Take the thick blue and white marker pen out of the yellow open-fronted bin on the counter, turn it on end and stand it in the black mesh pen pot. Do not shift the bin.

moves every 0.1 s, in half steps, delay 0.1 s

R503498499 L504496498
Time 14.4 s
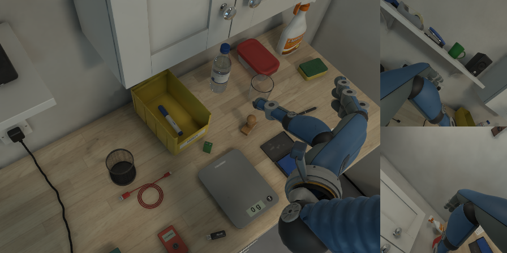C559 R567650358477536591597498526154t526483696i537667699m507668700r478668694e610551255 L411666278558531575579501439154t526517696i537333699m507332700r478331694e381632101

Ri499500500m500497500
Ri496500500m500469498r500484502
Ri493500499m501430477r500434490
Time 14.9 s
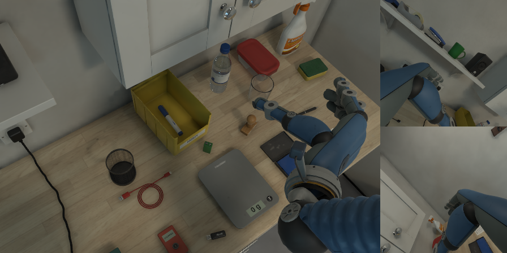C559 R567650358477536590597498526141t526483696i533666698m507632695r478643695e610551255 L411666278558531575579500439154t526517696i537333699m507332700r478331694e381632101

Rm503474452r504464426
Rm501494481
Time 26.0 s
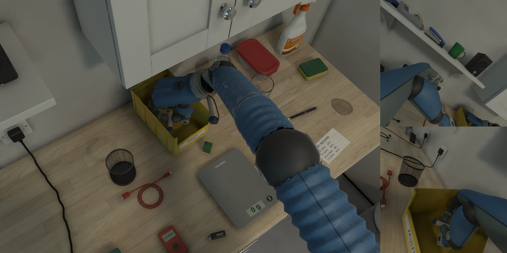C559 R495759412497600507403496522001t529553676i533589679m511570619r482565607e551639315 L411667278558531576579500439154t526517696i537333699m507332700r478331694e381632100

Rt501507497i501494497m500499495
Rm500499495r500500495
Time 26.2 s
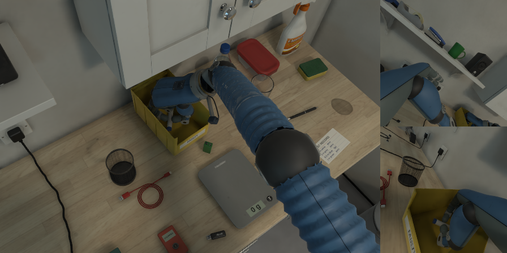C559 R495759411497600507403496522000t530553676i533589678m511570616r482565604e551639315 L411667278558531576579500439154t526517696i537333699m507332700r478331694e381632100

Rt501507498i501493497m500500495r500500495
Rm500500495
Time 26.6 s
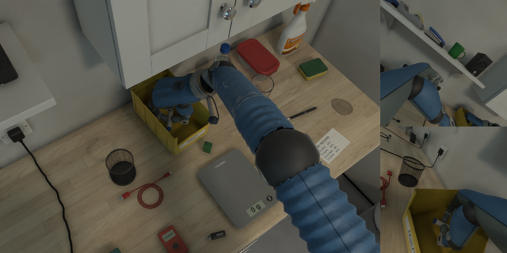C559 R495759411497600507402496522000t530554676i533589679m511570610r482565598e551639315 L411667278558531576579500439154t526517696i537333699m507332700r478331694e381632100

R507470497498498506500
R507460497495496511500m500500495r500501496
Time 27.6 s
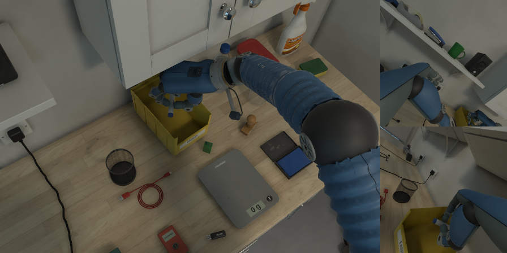C559 R496731409476595519405473517001t530554676i533589679m511572602r481569591e564614313 L411666278558531575579501439154t526517696i537333699m507332700r478331694e381632100

R512464489519506496500
R508484496508502498500
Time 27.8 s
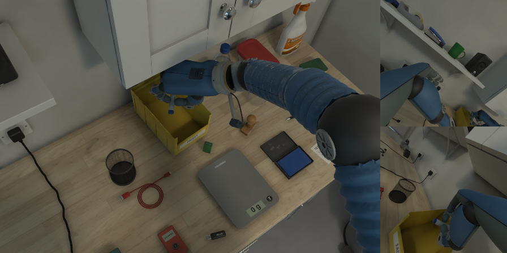C559 R497726408477593530406471518001t530554676i533589679m511572602r481569591e566604309 L411666278558531575579501439154t526517696i537333699m507332700r478331694e381632100

hold
hold
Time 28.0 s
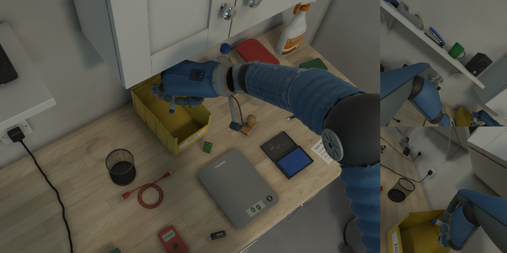C559 R498725408478592532406471518001t530554676i533589679m511572602r481569591e567601307 L411666278558531575579501439154t526517696i537333699m507332700r478331694e381632100

R504498498
R503494495497500501500
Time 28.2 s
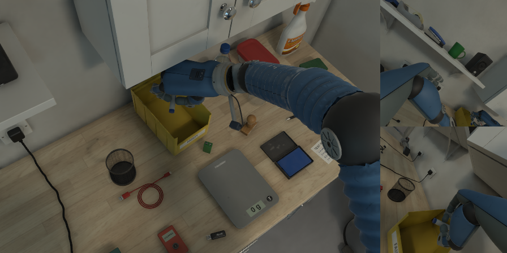C559 R498725409478592532406472518001t530554676i533589679m511572602r481569591e566601307 L411667278558531575579500439154t526517696i537333699m507332700r478331694e381632100

R499488487493506507500e509510508
R495480479486512517500e522504510
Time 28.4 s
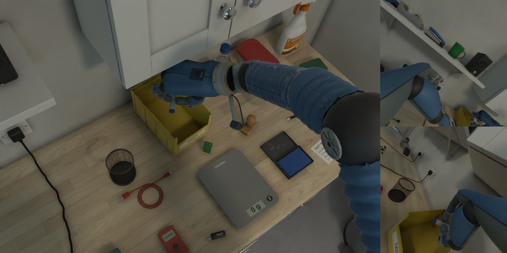C559 R498725408478592531406472518001t530554676i533589679m511572602r481569591e567601307 L411667278558531575579500439154t526517696i537333699m507332700r478331694e381632100

R493474471480516525500
R491468467477518530500
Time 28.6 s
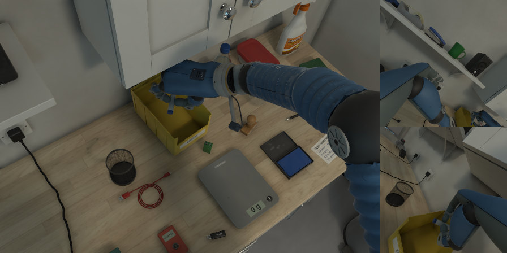C559 R497723406474593528408468523001t530554676i533589679m511572602r481569591e569600307 L411667278558531576579500439154t526517696i537333699m507332700r478331694e381632100

R489470466473520532500
R486472464473520532500
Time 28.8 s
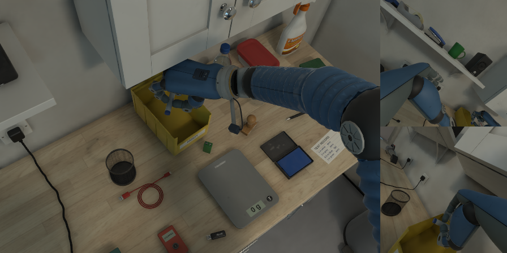C559 R495721403467592523413461531001t530554676i533589679m511572602r481569591e572598308 L411666278558531575579500439154t526517696i537333699m507332700r478331694e381632100

R485474465473520532500
R483474464475520533500
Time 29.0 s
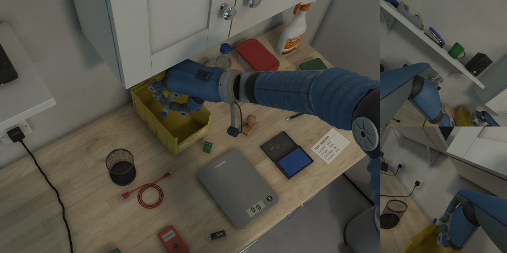C559 R493718400460590518419456540001t530554676i533589679m511572602r481569591e576597308 L411666278558531575579500439154t526517696i537333699m507332700r478331694e381632100

R483476464475520533500
R483478464475518533500
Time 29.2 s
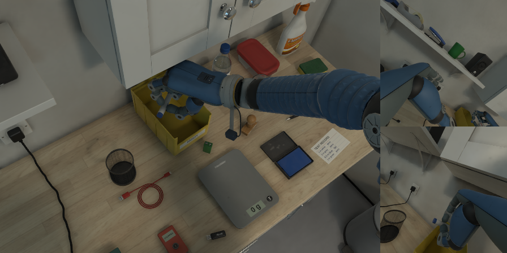C559 R491716397452587514427452548001t530554676i533589679m511572602r481569591e579596308 L411667278558531575579500439154t526517696i537333699m507332700r478331694e381632100

R483478464474518531500
R483482464473518532500
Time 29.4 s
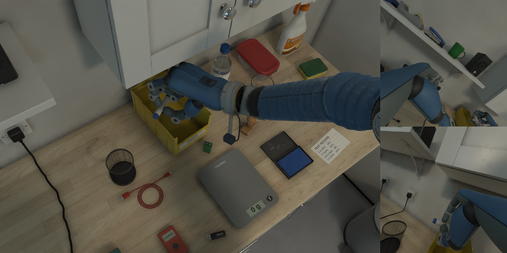C559 R489714393444582511435449556001t530554676i533589679m511572602r481569591e583596309 L411666278558531575579500439154t526517696i537333699m507332700r478331694e381632100

R482482463473520532500
R480484462473520532500
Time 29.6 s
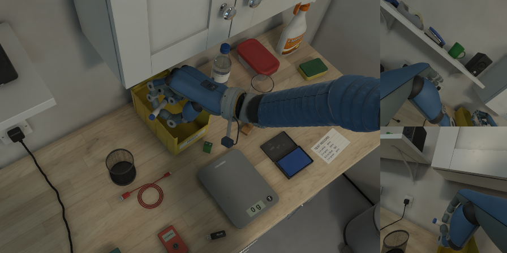C559 R487712390437578508444448564001t530554676i533589679m511572602r481569591e585596310 L411666278558531575579500439154t526517696i537333699m507332700r478331694e381632100

R480486462476518532500
R480488462476518532500
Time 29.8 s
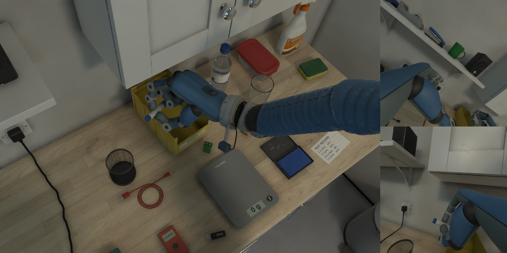C559 R484711387431572507453448572001t530554676i533589679m511572602r481569591e588597311 L411666278558531575579500439154t526517696i537333699m507332700r478331694e381632100

R479490464475518533500
R479490464473520532500
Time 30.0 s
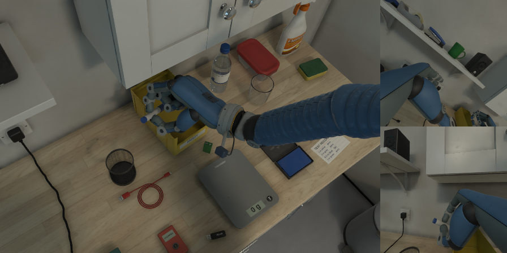C559 R482710384425565506463449578001t530554676i533589679m511572602r481569591e589598311 L411667278558531575579500439154t526517696i537333699m507332700r478331694e381632100

R478492465473520532500
R479494464473518532500
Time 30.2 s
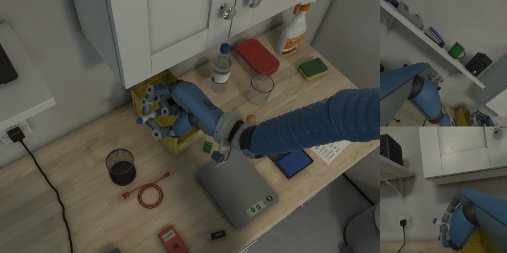C559 R480709381419558506473453584001t530554676i533589679m511572602r481569591e590599313 L411667278558531575579500439154t526517696i537333699m507332700r478331694e381632100

R479496464476518532500
R479496464476518532500
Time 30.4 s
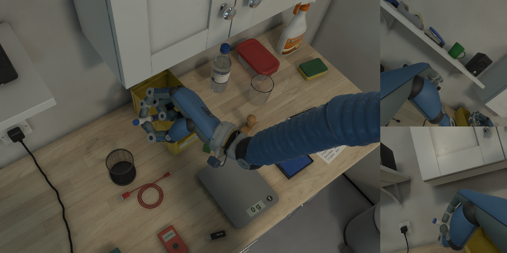C559 R477708378414550507483458589001t530554676i533589679m511572602r481569591e591601314 L411667278558531575579500439154t526517696i537333699m507332700r478331694e381632100

R479498466476518532500
R479500466473518532500
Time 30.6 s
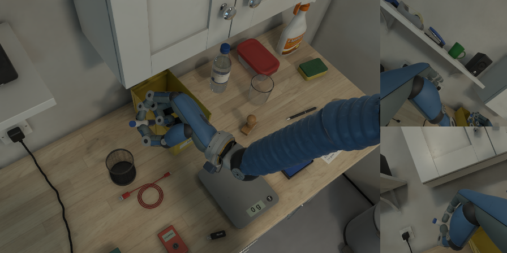C559 R475707375410543509492463592001t530554676i533589679m511572602r481569591e591604315 L411667278558531575579500439154t526517696i537333699m507332700r478331694e381632100

R479502466475518533500
R481504465475518533500
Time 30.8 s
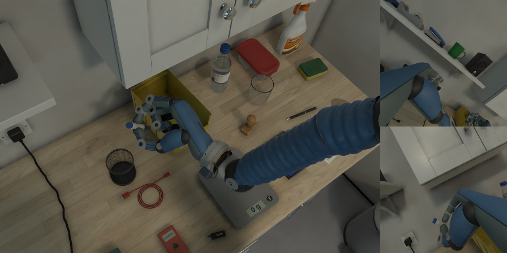C559 R473707373407535512501470595001t530554676i533589679m511572602r481569591e590607317 L411667278558531575579500439154t526517696i537333699m507332700r478331694e381632100

R479506466475520533500
R481506468475520533500
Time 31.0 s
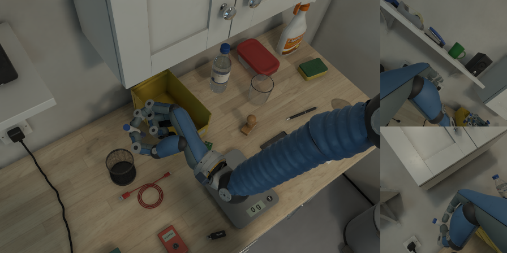C559 R471707370405526516510478597001t530554676i533589679m511572602r481569591e589611319 L411667278558531575579500439154t526517696i537333699m507332700r478331694e381632100

R480508469475520533500
R482510470476518532500
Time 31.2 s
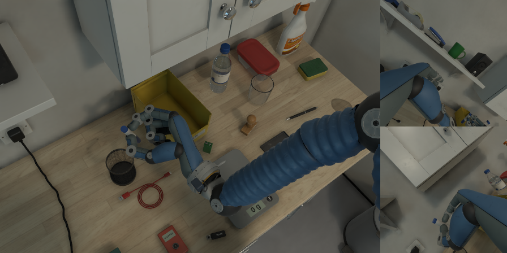C559 R469707368404518520518487597001t530554676i533589679m511572602r481569591e588616320 L411667278558531575579500439154t526517696i537333699m507332700r478331694e381632100

R482512470476518532500
R485512473477516530500
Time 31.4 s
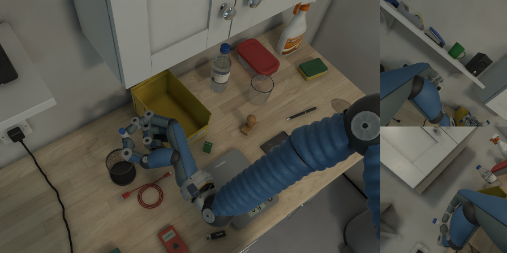C559 R467708365404511525525496597001t530554676i533589679m511572602r481569591e586621322 L411667278558531576579500439154t526517696i537333699m507332700r478331694e381632100

R488512475479514527500
R491510482482512522500
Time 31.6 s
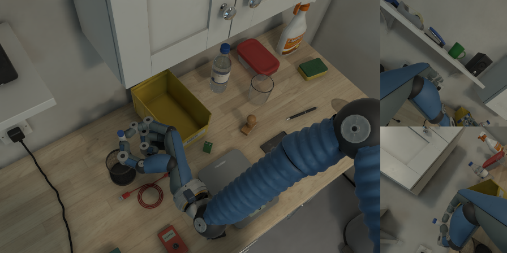C559 R466709363405504530530506595001t530554676i533589679m511572602r481569591e583626323 L411667278558531576579500439154t526517696i537333699m507332700r478331694e381632100

R496506488490508515500
Rt500508497r500500499
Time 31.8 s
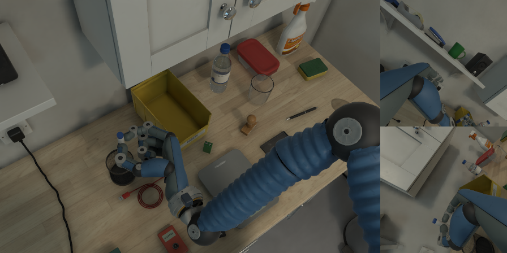C559 R465710362406500534534512593001t530554676i533589679m511572602r481569591e582630324 L411667278558531575579500439154t526517696i537333699m507332700r478331694e381632100

hold
R503496499
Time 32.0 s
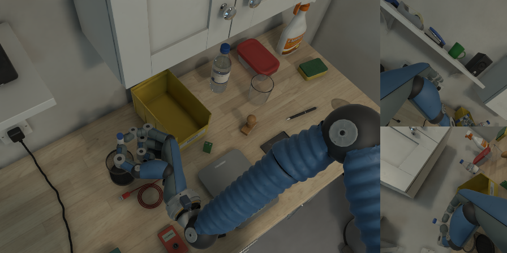C559 R464710362406499535535514593000t530554676i533589679m511572602r481569590e581632324 L411667278558531576579500439154t526517696i537333699m507332700r478331694e381632100

R503496499500498500500
R503500499
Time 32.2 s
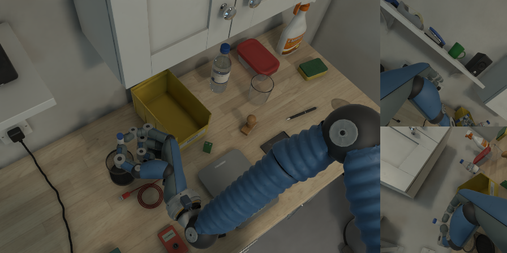C559 R464710362406498535534514593000t530554676i533589679m511572602r481569590e581632324 L411666278558531575579501439154t526517696i537333699m507332700r478331694e381632101

R505516503
R505534506
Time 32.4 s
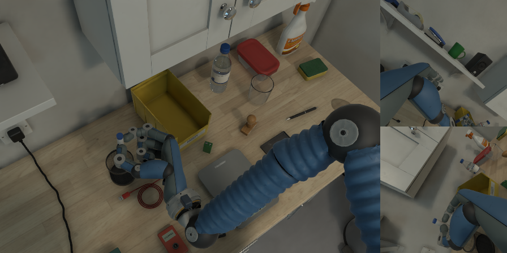C559 R464710362406499534534514593000t530554676i533589679m511572602r481569590e581632324 L411666278558531576579501439154t526517696i537333699m507332700r478331694e381632100

R509552508500498500500
R509560508
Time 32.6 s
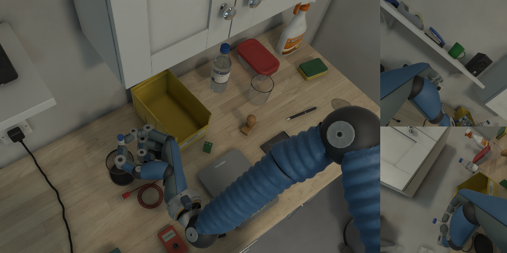C559 R464714362406499534534514593000t530554676i533589679m511572602r481569590e580634324 L411666278558531576579501439154t526517696i537333699m507332700r478331694e381632100

R508564506
R507560505
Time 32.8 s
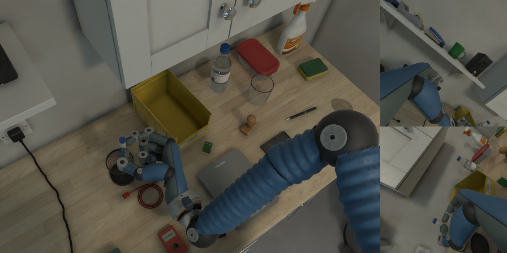C559 R465719363406498533533514593000t529554676i533589679m511572602r481569590e579638325 L411667278558531576579500439154t526517696i537333699m507332700r478331694e381632100

R504556501498500499500
R506550499
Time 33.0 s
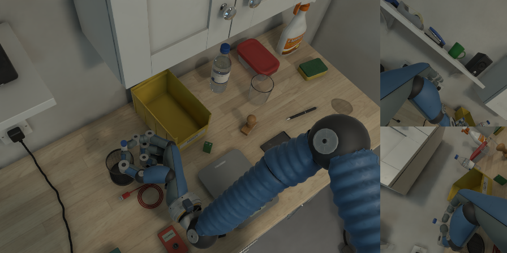C559 R465725364406498533533514594000t529554676i533589679m511572602r481569590e578642325 L411667278558531576579500439154t526517696i537333699m507332700r478331694e381632101

R504542498
R506534499
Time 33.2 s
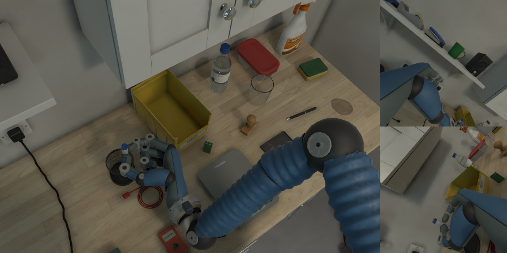C559 R465729364406498533532514594000t529554676i533589679m511572602r481569590e577646325 L411667278558531576579500439154t526517696i537333699m507332700r478331694e381632100

R504528501
R504520501
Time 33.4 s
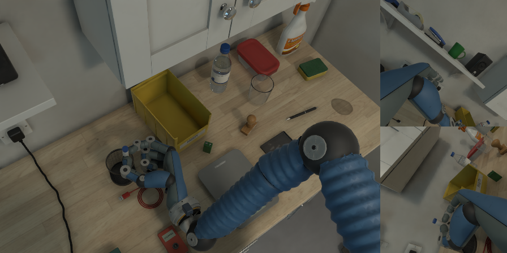C559 R465733364406499533533514593000t529554676i533589679m511572602r481569590e576648325 L411667278558531576579500439154t526517696i537333699m507332700r478331694e381632100

R503510499
hold
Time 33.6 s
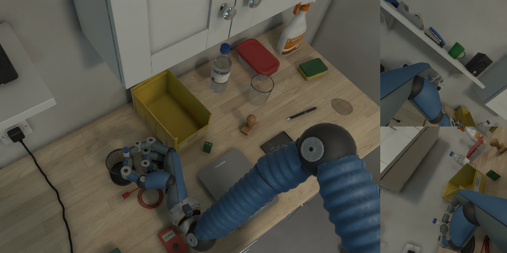C559 R465734364406499533533514593000t529554676i533589679m511572602r481569590e575650325 L411667278558531576579500439154t526517696i537333699m507332700r478331694e381632100

hold
hold
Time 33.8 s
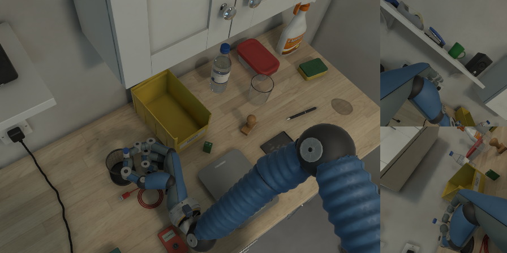C559 R465735364406499533533514593000t529554676i533589679m511572602r481569590e575651325 L411667278558531575579500439154t526517696i537333699m507332700r478331694e381632100

Rt501505498i501495498
Rt500502499i500498499
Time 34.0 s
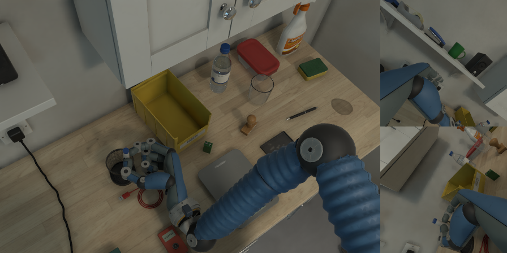C559 R465735364406499533533514593000t529554676i533589679m511572602r481569590e575651325 L411667278558531575579501439154t526517696i537333699m507332700r478331694e381632100

Rt500499500i500501500
Rt500497500i500502500
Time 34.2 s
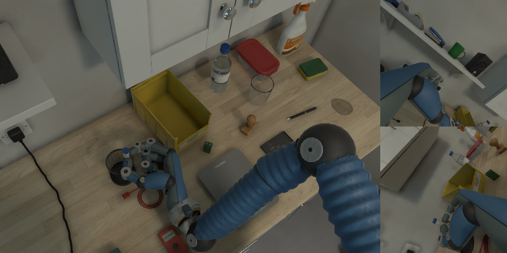C559 R465735364406499533533514593000t529554676i533589679m511572602r481569590e575651325 L411667278558531576579500439154t526517696i537333699m507332700r478331694e381632100

Rt500496500i500504500
Rt500492500i499511500m500499505r500498505
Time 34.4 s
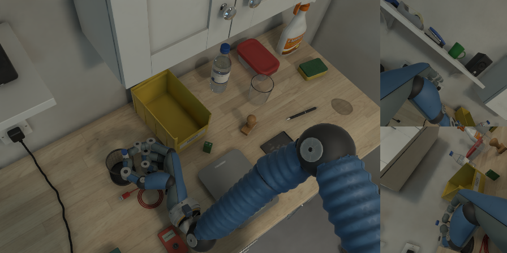C559 R465735364406499533533514593003t529552676i533590679m511572602r481569590e575651325 L411667278558531576579500439154t526517696i537333699m507332700r478331694e381632100

Rt500486500i498518499m500498511r500498508
Rt499485508i496523508m500497512r500499510
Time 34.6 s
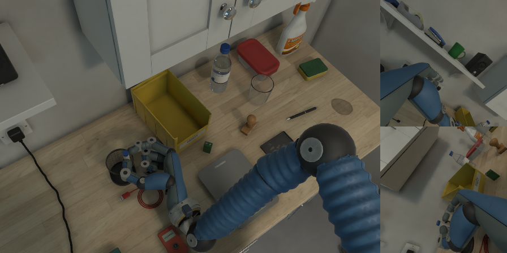C559 R465735364406499533533514593010t529548676i532597679m511571604r481567592e575651325 L411667278558531576579500439154t526517696i537333699m507332700r478331694e381632100

Rt497487513i496516508m500500510r500499509
Rt497493509i497509508m500501507r501498508
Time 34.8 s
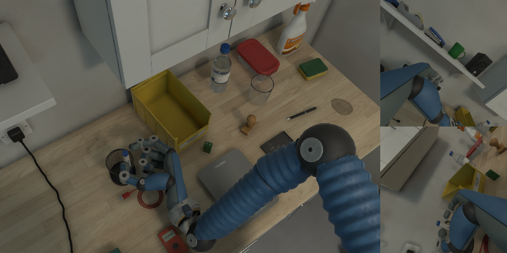C559 R465735364406499533533514593028t529537680i530612684m511569613r481567599e575651325 L411667278558531576579500439154t526517696i537333699m507332700r478331694e381632100

Rt499497503i499503503m500501505r501498506
Rt500495501
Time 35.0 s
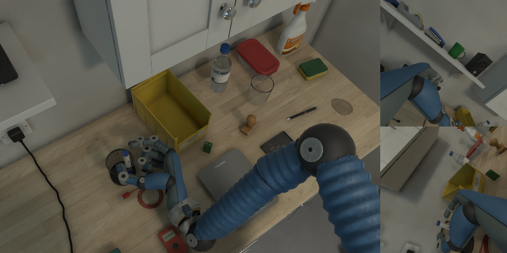C559 R465735364406499533533514593035t527532687i528617688m511570617r482565604e575651325 L411667278558531576579500439154t526517696i537333699m507332700r478331694e381632100

Rt501499500
Rt500501499
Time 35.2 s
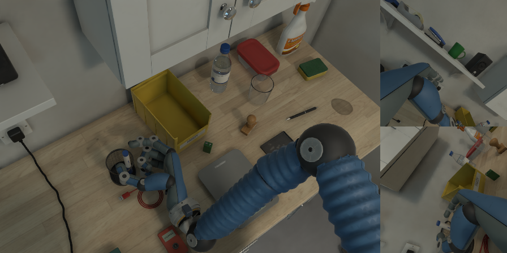C559 R465735364406499533533514593038t527530688i528618689m511570619r482564606e575651325 L411667278558531575579500439154t526517696i537333699m507332700r478331694e381632100

Rt501502499
hold
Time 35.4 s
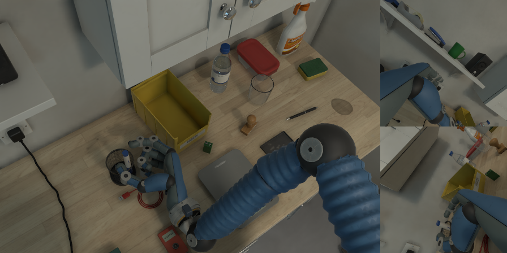C559 R465735364406499533533514593036t528532687i528618689m511570619r482564606e575651325 L411667278558531575579500439154t526517696i537333699m507332700r478331694e381632100

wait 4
R507496497
R519484486
R535470473
